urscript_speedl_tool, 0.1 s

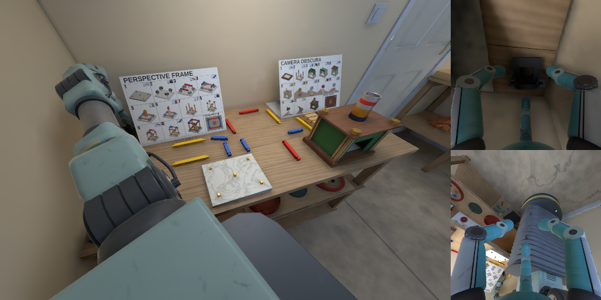R 515 282 -207, -19 96 22, -77 0 -64, 49, tips 0 -33 147, 28 16 147, -28 16 146. L -506 444 610, 0 100 0, -60 0 -80, 78, tips 0 47 147, 40 -24 146, -40 -23 147. Base. Head 50 45. Camera 490, 0 71 71, 100 0 0

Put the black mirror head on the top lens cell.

speedl(in_tool([0.000, 0.000, 0.000, 0.00, 0.00, 0.00]), a=5) # right
rq_move(166) # right
set_thumb([0.000, 0.000, 0.000]) # right
set_index([0.000, 0.000, 0.000]) # right
set_middle([0.000, 0.000, 0.000]) # right
speedl(in_tool([0.003, -0.004, 0.044, 0.00, 0.00, 0.00]), a=5) # left
rq_move(115) # left
set_thumb([0.000, 0.000, 0.000]) # left
set_index([0.000, 0.000, 0.000]) # left
set_middle([0.000, 0.000, 0.000]) # left
set_base([0.000, 0.000, 0.00])
set_head([0.00, 0.00])
